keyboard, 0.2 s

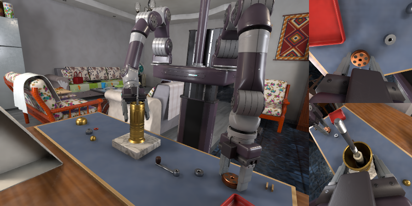R -59 209 590, 24 71 -67, -94 0 -34, 74. L 241 313 394, 0 100 -1, -37 0 93, 55. Base. Camera 344, 1 25 97, 100 -5 0

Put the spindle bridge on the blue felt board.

R> a1 x24 L> f1 z17
